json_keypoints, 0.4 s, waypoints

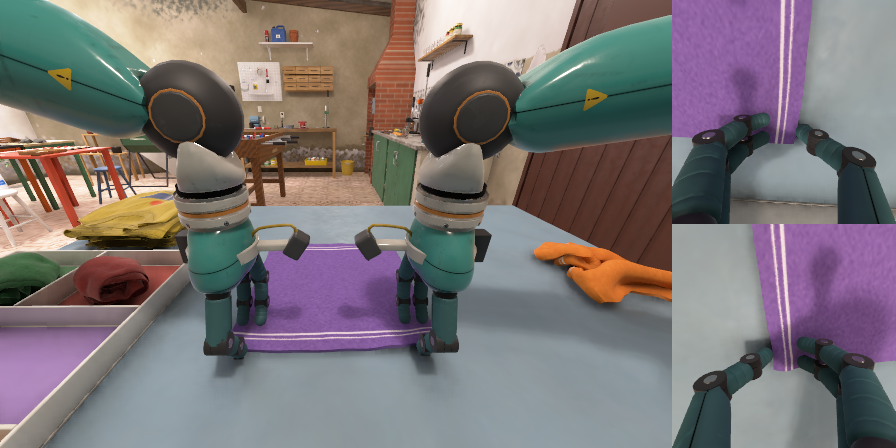R 415 -102 18, 4 1 -100, 100 1 4, 26, tips 0 -21 145, 12 22 146, -12 22 146. L 411 109 18, 3 0 -100, -100 -1 -3, 28, tips 0 22 145, 12 -23 146, -12 -23 146. Base. Head 0 24. Camera 200 0 252, 91 0 -41, 0 -100 0
{"right": {"points": [410.3, -102.6, 138.0, 392.3, -102.1, 17.2, 438.3, -101.7, 19.1], "thumb": [0.0, -21.0, 144.6], "index": [11.5, 22.0, 146.2], "middle": [-11.5, 22.1, 146.2]}, "left": {"points": [408.4, 109.3, 138.4, 387.5, 108.6, 17.8, 435.5, 109.1, 19.0], "thumb": [0.0, 21.9, 144.6], "index": [11.5, -23.1, 146.1], "middle": [-11.5, -23.3, 146.2]}, "base": [0.0, 0.0, 0.000], "head": [-0.001, 0.419]}

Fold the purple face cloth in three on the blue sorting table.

{"right": {"points": [406.1, -102.8, 135.4, 395.5, -102.3, 15.0, 425.2, -102.1, 16.0], "thumb": [0.0, -12.0, 142.2], "index": [11.5, 14.8, 144.6], "middle": [-11.5, 13.9, 144.2]}, "left": {"points": [403.6, 109.6, 136.4, 389.8, 109.0, 16.1, 422.3, 109.3, 16.7], "thumb": [0.0, 14.0, 142.8], "index": [11.5, -16.0, 144.3], "middle": [-11.5, -15.9, 144.4]}, "base": [0.0, -0.2, 0.000]}
